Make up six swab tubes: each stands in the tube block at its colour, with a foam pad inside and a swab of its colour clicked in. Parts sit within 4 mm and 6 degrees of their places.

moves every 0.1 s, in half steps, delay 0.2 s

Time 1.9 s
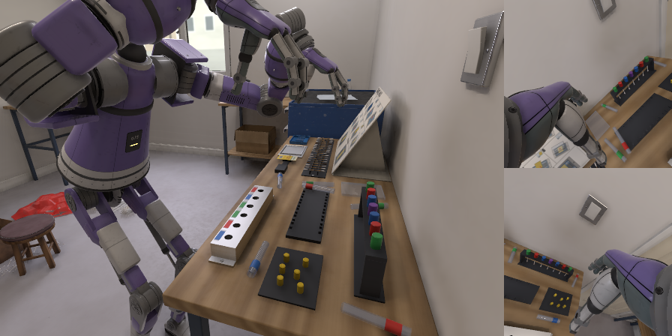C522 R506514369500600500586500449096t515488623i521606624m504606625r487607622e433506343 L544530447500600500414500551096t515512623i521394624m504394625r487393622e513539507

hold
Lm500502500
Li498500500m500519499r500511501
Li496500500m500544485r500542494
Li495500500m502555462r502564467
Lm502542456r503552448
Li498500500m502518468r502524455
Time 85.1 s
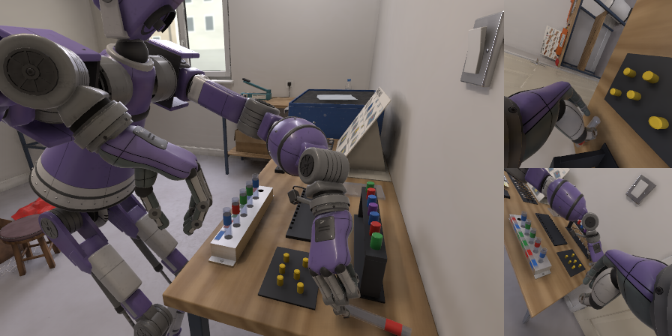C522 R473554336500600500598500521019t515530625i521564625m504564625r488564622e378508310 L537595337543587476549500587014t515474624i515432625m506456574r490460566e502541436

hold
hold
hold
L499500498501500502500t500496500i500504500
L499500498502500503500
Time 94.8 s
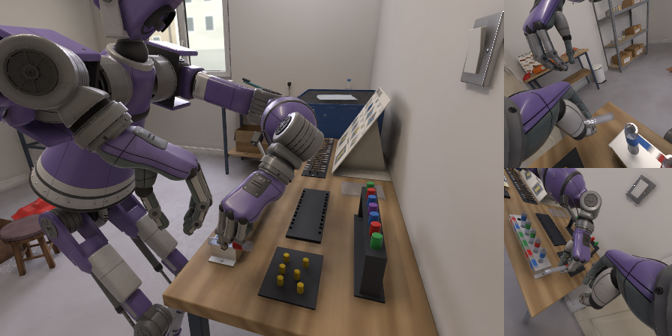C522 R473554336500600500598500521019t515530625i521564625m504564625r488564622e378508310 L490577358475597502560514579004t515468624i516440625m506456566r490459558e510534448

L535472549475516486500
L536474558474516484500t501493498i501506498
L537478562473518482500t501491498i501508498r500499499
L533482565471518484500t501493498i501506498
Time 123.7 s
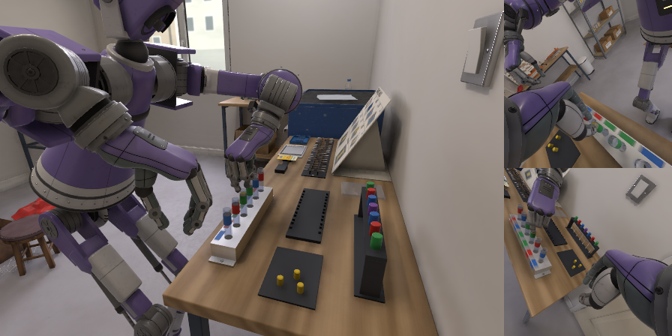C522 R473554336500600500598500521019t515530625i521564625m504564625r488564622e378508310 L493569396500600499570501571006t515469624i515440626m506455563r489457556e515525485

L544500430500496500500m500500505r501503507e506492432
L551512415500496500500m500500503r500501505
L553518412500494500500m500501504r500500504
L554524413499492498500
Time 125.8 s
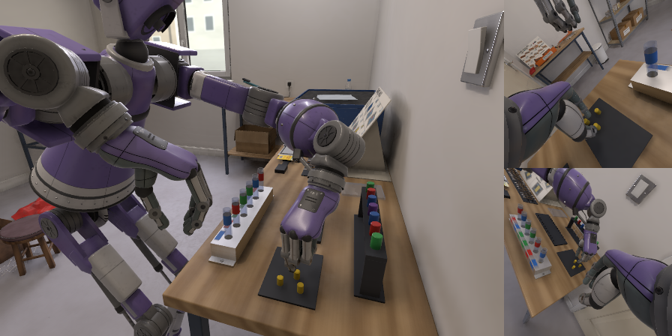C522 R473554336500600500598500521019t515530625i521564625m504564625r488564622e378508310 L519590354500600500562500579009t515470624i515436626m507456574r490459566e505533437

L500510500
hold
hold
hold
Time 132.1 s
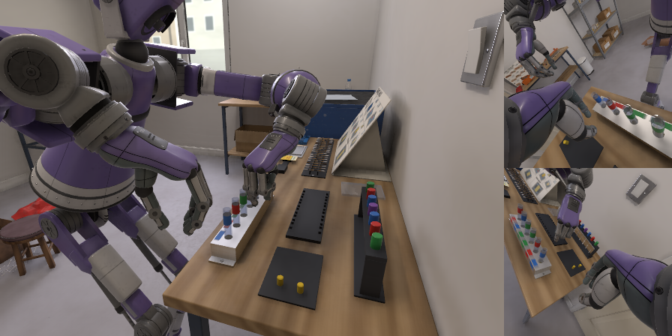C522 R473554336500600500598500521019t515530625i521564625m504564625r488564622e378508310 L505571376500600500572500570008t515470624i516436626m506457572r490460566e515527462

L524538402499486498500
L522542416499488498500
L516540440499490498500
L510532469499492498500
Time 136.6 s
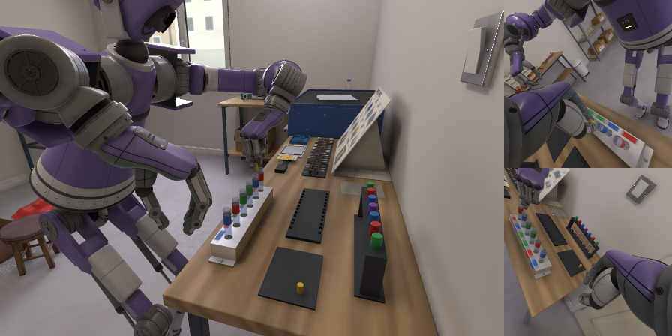C522 R473554336500600500598500521019t515530625i521564625m504564625r488564622e378508310 L500566419500600499575500567000t516465624i516444625m506455563r490457556e509524505

hold
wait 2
L499500498
L496500498
L496504498
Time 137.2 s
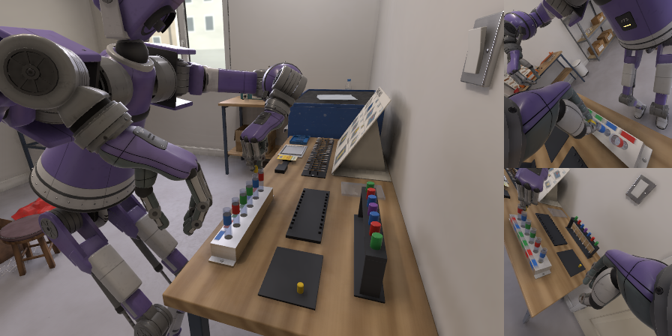C522 R473554336500600500598500521019t515530625i521564625m504564625r488564622e378508310 L500567419500600500575500567000t516465624i516444625m506455563r490457556e509524505

L499508498
L499508498
L500506500
L500504500
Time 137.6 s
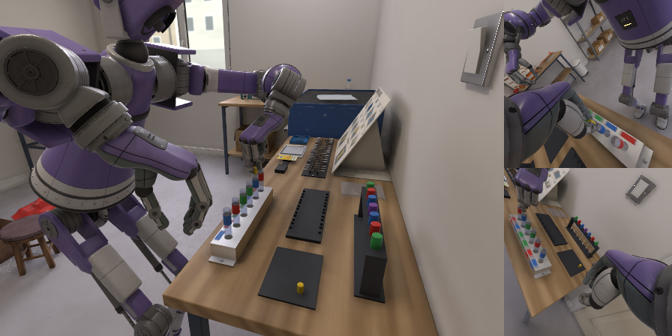C522 R473554336500600500598500521019t515530625i521564625m504564625r488564622e378508310 L500568418500600500575500567000t516465624i516444625m506455563r490457556e509525504

hold
L500504500
L500504500
L500506500
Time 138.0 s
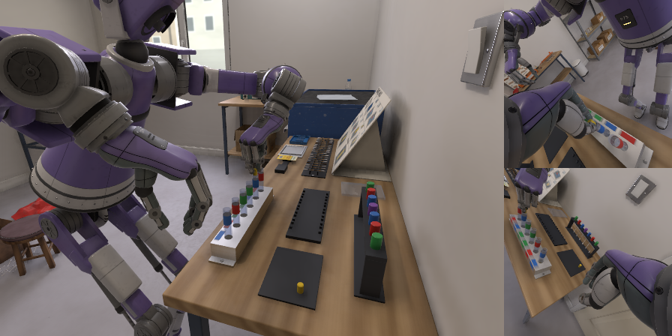C522 R473554336500600500598500521019t515530625i521564625m504564625r488564622e378508310 L500569419500600500575500567000t516465624i516444625m506455563r490457556e509525505

L500508500
hold
L500502500
hold
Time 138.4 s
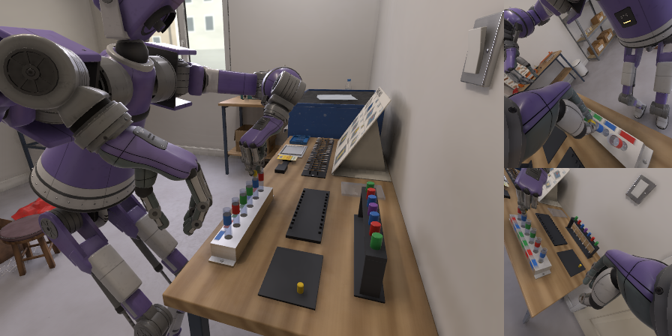C522 R473554336500600500598500521019t515530625i521564625m504564625r488564622e378508310 L500570419500600500575500567000t516465624i516444625m506455563r490457556e509526505

hold
L500500500500498500500t501494498i501506498
L500500500500496500500t500499500i500501500
L500500500500494500500t500501500i500499500
L500500500500494500500t500502500i500498500
L500500500500494500500t500502500i500498500
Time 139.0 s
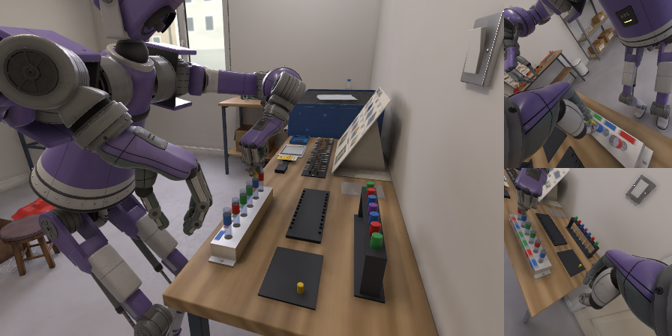C522 R473554336500600500598500521019t515530625i521564625m504564625r488564622e378508310 L500570418500600500573500568002t515466624i516443626m506455563r490457556e509526505

L502498499500494500500t500503500i499497500
L503486493t500504500i499495500m500500502r500501504
L505476482500496500500t500502500m500501507r500502506
L511482450500490500500m500500505r500502508
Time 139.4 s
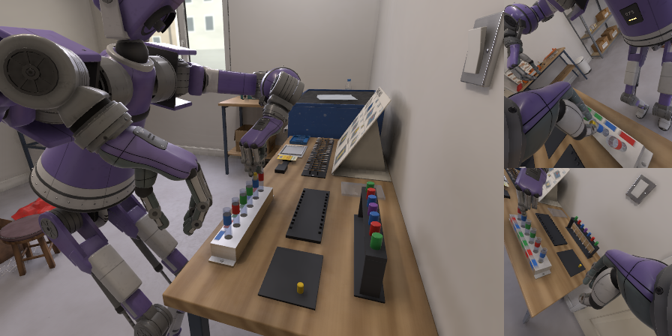C522 R473554336500600500598500521019t515530625i521564625m504564625r488564622e378508310 L500570418500600500570500571006t515469624i516440626m506455563r490457556e509525505

L521494419500486500500m500500503e525494431
L526504401500484500500m500501504r500500504e526494416
L527508400500482500500r500500502
L526512401500482500500m500501504
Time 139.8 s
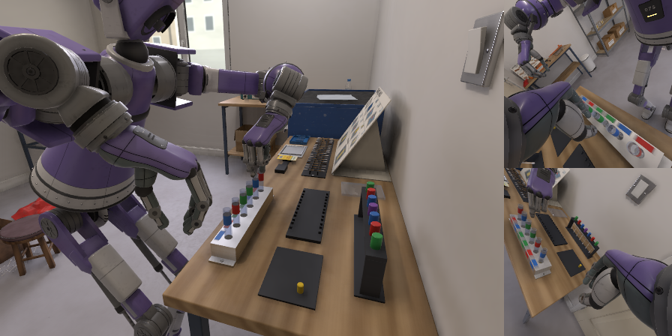C522 R473554336500600500598500520019t515530625i521564625m504564625r488564622e378508310 L503567406500600500565500576009t515470624i515436626m507456569r490460564e514524492

L527512403499482498500r500500501
L530516403499482498500m500499502
L530520400499482498500e498502411
L527522400499482498500e493500410
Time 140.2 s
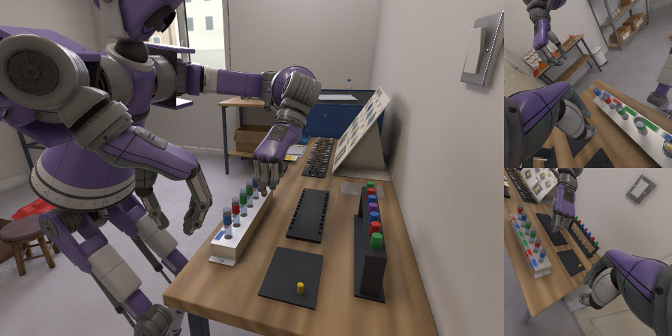C522 R473554336500600500598500521019t515530625i521564625m504564625r488564622e378508310 L509569385499600501554500584008t515470624i515436626m507457573r490460566e516525473

L527524400499482498500e486504407
L526530406499482498500e479510412
L526534408499482498500e473512409
L524536422498484497500e471514420
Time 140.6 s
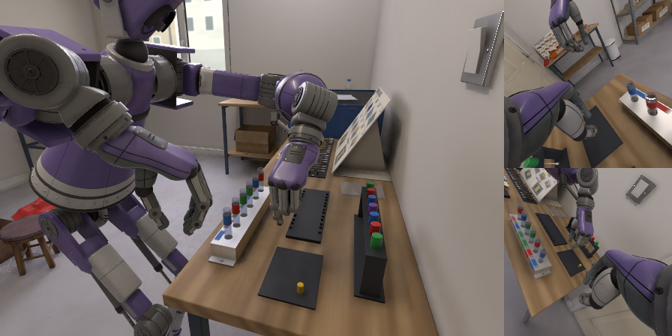C522 R473554336500600500598500521019t515530625i521564625m504564625r488564622e378508310 L515574363499600501543500591008t515470624i515436626m507456574r490460566e513526453

L518536436498488497500e470514433
L511530463499492498500
L506524481499494498500
hold
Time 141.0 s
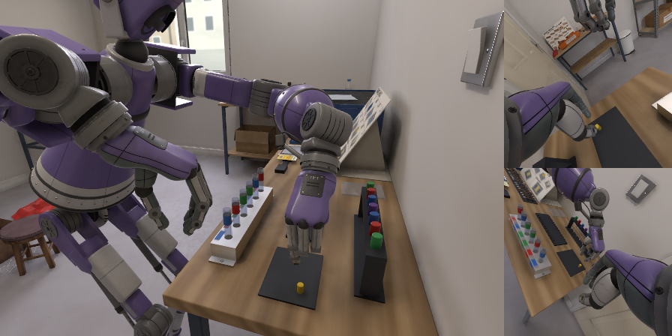C522 R473554336500600500598500521019t515530625i521564625m504564625r488564622e378508310 L519581348499600500533500594008t515470624i515436626m507456574r490460566e507529438

L502504499
hold
hold
L498516501
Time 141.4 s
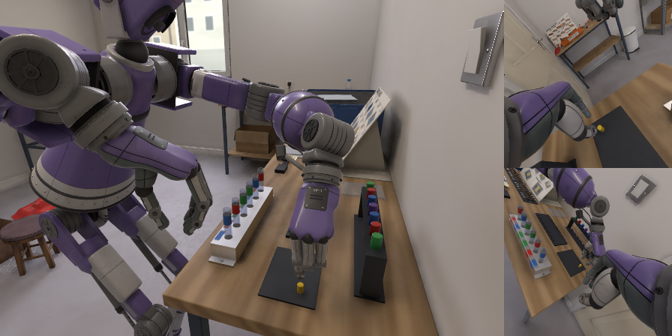C522 R473554336500600500598500521019t515530625i521564625m504564625r488564622e378508310 L520583346500600500531500595008t515470624i515436626m507456574r490460566e507530438

L496532501
L497540500
L500540500
L500532500
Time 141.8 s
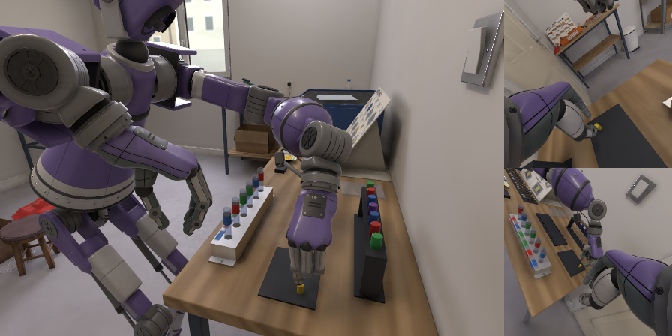C522 R473554336500600500598500521019t515530625i521564625m504564625r488564622e378508310 L520589346500600500531500595008t515470624i515436626m507456574r490460566e506533437

L501520502
L498508501
L500502500
hold
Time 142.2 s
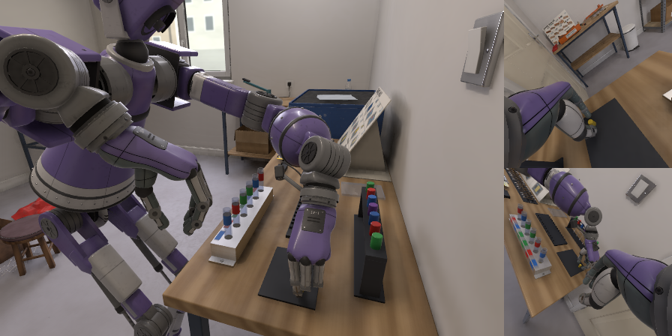C522 R473554336500600500598500521019t515530625i521564625m504564625r488564622e378508310 L520594347500600500531500595008t515470624i515436626m507456574r490460566e505536437

L500500500
Lt500497500i501504500
L500500500500496500500t500495500i501506500
Li501506500
L500500500500496500500t499495500i500506500
Lt499495500i500506500
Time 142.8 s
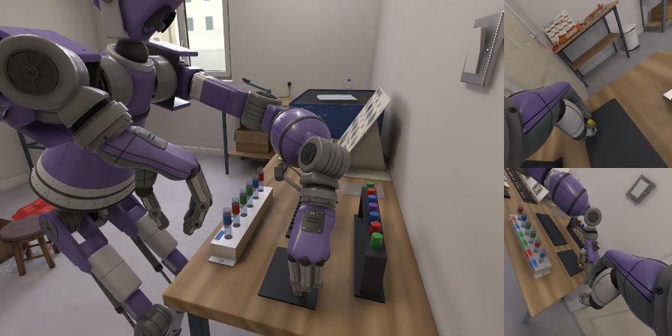C522 R473554336500600500598500521019t515530625i521564625m504564625r488564622e378508310 L520594347500600500530500595003t515467624i516441626m507456574r490460566e505536437

Lt500497499i500505498
L500498500t502492497i502509496m500500498r500500498
L500486500500502500500t502487495i502513494m500500497r500500497
L501468504i502512495m500500497
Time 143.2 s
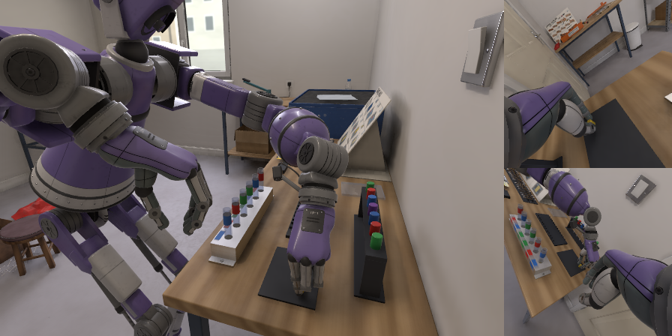C522 R473554336500600500598500521019t515530625i521564625m504564625r488564622e378508310 L520594347500600500529500596001t515466625i516444626m507456574r490460566e505536438

L496448525500508500500t501486496i502513496m500500497r500500497e524468530
L490436549500514500500t501487496m500500497r500500497
L486438574501518502500i502513495m500500497
L484446592501518502500m500500497r500500497
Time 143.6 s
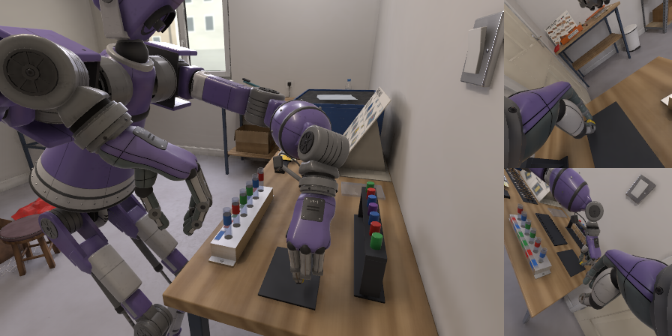C522 R473554336500600500598500521019t515530625i521564625m504564625r488564622e378508310 L519585350500600500533500595000t515464624i516444626m507456570r490459562e509530444

L481456601501518502500
L479464605501520502500m500500497r500499497e520484598
L479470605501520502500e512486597
L480470607501520502500m500500497r500499498e505488597
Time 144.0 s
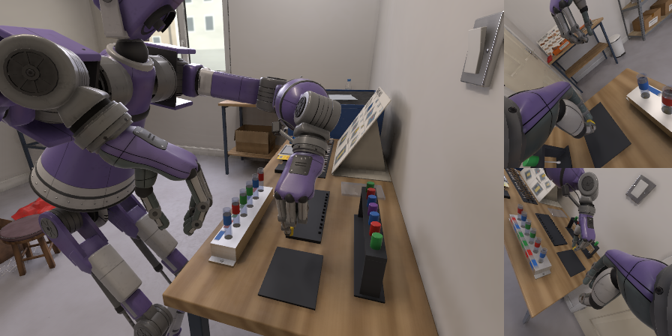C522 R473554336500600500598500521019t515530625i521564625m504564625r488564622e378508310 L515574370501600500545500589000t515464624i516444625m507456567r490459559e515526465

L480472607501520502500e498490594
L482476606501520502500
L480480607501520502500m500499498r500499499
L478484608501520502500
